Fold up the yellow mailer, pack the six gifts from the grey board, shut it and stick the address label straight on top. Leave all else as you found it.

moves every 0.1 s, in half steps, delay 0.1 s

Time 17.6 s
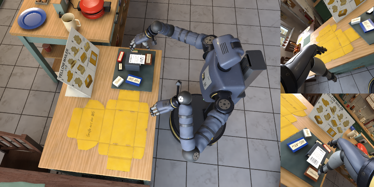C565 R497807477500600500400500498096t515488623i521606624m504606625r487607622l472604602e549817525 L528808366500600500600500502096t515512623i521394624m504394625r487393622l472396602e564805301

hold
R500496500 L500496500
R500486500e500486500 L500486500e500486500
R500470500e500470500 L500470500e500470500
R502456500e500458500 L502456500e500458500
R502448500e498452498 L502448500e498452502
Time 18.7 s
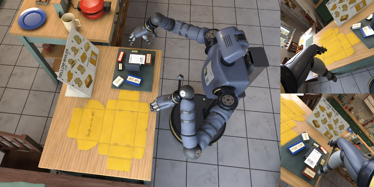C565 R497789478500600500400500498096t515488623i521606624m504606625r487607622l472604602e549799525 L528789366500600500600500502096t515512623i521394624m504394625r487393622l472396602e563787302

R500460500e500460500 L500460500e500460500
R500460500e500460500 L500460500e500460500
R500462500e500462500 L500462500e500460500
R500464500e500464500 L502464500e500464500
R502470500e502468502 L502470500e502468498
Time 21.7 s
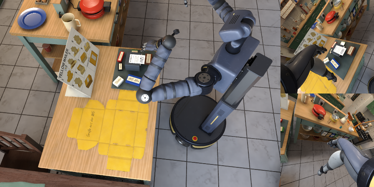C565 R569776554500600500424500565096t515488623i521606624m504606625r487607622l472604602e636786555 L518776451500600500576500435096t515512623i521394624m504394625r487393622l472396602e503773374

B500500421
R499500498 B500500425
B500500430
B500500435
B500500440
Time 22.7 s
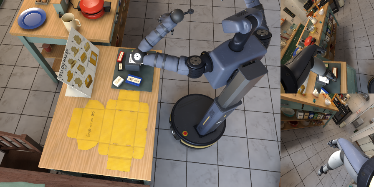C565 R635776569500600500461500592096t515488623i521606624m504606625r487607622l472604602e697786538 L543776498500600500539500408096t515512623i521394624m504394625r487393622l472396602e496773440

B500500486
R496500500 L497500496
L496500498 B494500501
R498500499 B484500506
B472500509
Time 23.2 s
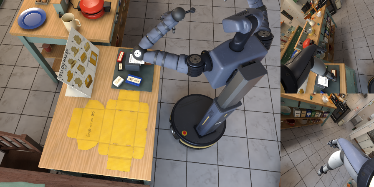C565 R639776568500600500464500593096t515488623i521606624m504606625r487607622l472604602e702786534 L546776500500600500536500407096t515512623i521394624m504394625r487393622l472396602e497773445

B462500512
B453499515
B445499518
B439499518
R501498498 B435499519
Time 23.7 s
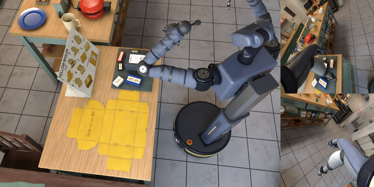C565 R641776545500600500459500591096t515488623i521606624m504606625r487607622l472604602e705786518 L551776473500600500541500409096t515512623i521394624m504394625r487393622l472396602e504773418

B433499520
R501498498 L502498497 B433499520
B436499519
B440499519
R501502503 B447499516
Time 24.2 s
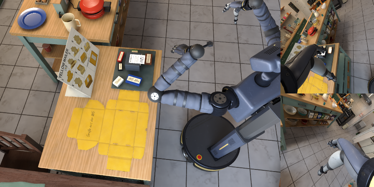C565 R646776510500600500452500588096t515488623i521606624m504606625r487607622l472604602e713786486 L562776430500600500548500412096t515512623i521394624m504394625r487393622l472396602e521773369

R501502503 B455499514
B464499510
B475500506
B487500502
B497500503
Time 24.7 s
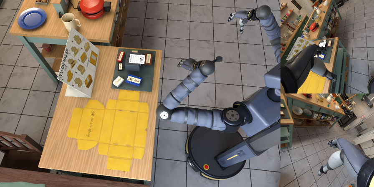C565 R650775494500600500449500586096t515488623i521606624m504606625r487607622l472604602e716786473 L569776412500600500551500414096t515512623i521394624m504394625r487393622l472396602e529773350

B503500510
B506500521
R496500499 B509500532
B512500541
L497500498 B514500550
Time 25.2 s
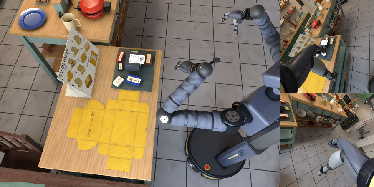C565 R635776495500600500442500581096t515488623i521606624m504606625r487607622l472604602e704786479 L562776407500600500558500418096t515512623i521394624m504394625r487393622l472396602e528773341

L497502500 B516501559
R497500500 B519501566
B521501571
L497500497 B521501575
B522501579
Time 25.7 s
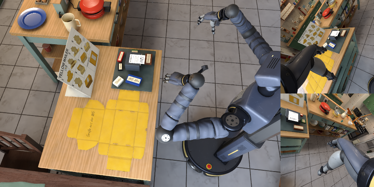C565 R594776491500600500424500565096t515488623i521606624m504606625r487607622l472604602e665786492 L544776387500600500576500435096t515512623i521394624m504394625r487393622l472396602e528773314

R499500498 B523502581
B523502583
B523502581
B522502577
R502498499 B521501573
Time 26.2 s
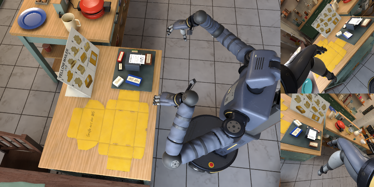C565 R547776472500600500408500539096t515488623i521606624m504606625r487607622l472604602e615786494 L530776358500600500592500461096t515512623i521394624m504394625r487393622l472396602e537773284

B519501568
B518501562
B516501555
B513501546
R502500502 B510501536
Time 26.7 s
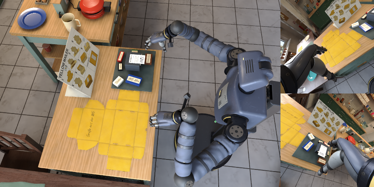C565 R517776449500600500402500518096t515488623i521606624m504606625r487607622l472604602e578785486 L526776335500600500598500482096t515512623i521394624m504394625r487393622l472396602e549774264

L502498504 B507500525
R506498504 B505500514
hold
R502500504
hold
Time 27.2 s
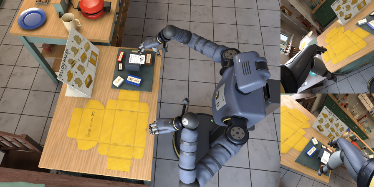C565 R511776444500600500401500513096t515488623i521606624m504606625r487607622l472604602e571786483 L526776330500600500599500487096t515512623i521394624m504394625r487393622l472396602e552773260

hold
hold
hold
hold
Rt509505502i500504498m500501500
Rt540529500i501512494m500511498r500505499l500501499
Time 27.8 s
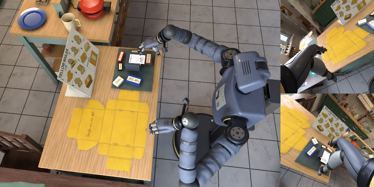C565 R512776444500600500401500513096t515488623i521606624m504606625r487607622l472604602e571786484 L526776330500600500599500487096t515512623i521394624m504394625r487393622l472396602e552773260

Rt558560485i504528483m500527493r498515494l497504497
Rt546583464i505535474m500534486r497523488l493512491
Rt504585453i505528477m501527485r496525484l490517485
Rt481558466i502513487m501515489l491515485
Rt484525484m500509492r498512490l494510489
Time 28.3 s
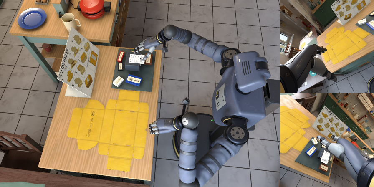C565 R512776444500600500401500513034t568595579i526641600m505646609r483636606l463618592e571786484 L526776330500600500599500487096t515512623i521394624m504394625r487393622l472396602e552773260

Rt490506498i501500500m500501498r499507493l497504495
Rt495495508i502494506m500466518r500489508l499500500
Rt490489514i503485513m500411509r504436519l504468518
Rt483483515i502474518m501399464r507401489l513427507
Rt479484511i501479512m501435439r506419446l517422470
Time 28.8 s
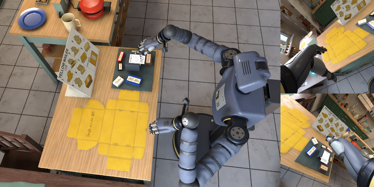C565 R512776444500600500401500513000t549590590i529622616m505558612r486573617l468584605e571786484 L526776330500600500599500487096t515512623i521394624m504394625r487393622l472396602e552773260

Rt483490504i500488505l509453452
Rt491497499i500495501
Rt498497500i500501498m500500496l503500489
Rt500499499r500501496l501501495
Rt500499500i501504498 Lt509495502i500496498m500499500
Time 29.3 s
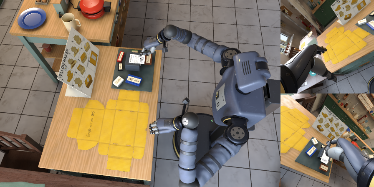C565 R512776444500600500401500513000t533580594i528606624m505540565r490537562l478536558e571786484 L526776330500600500599500487096t515512623i521394624m504394625r487393622l472396602e552773260

Rt500499500l500500498 Lt540471500i501488494m500489498r500496499l500499500
Rr500500499l500500499 Lt558440485i504472483m500473493r498485494l497496497
Ri500504498 Lt546417465i505465474m500466486r497477489l493488491
Lt504415453i505472477m500473485r496474484l490483485
Lt481442466i502487487m500485489l492487488
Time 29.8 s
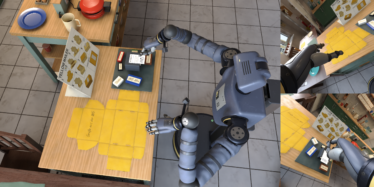C565 R512776444500600500401500513000t533578594i528606624m505540564r490538559l478537554e571786484 L526776330500600500599500487061t580439600i525365606m504362615r485373613l467389598e552773260

Lt484475484m501491492l495492491
Lt489493498i501500500m501499498l498497496
Lt494504507i502506506m500534518r500515510l499500500
Lt490511514i503515513m500589509r503564516l503531516
Lt484518515i502520515m501601464r507596483l512571504
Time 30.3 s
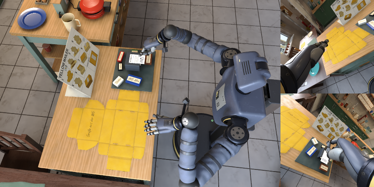C565 R512776444500600500401500513000t533578594i528606624m505540564r490538559l478537554e571786484 L526776330500600500599500487008t555404584i528367609m504395626r484387618l462388596e552773260

Lt477518511i501521512m501565439r506576447l516577469
Lt484512507i500513506r504533443l509546452
Lt493503499i500505501l506511466
Lt499502501i500504501m500500496l503499486
Lt500502500i501498498r500499497l501498494
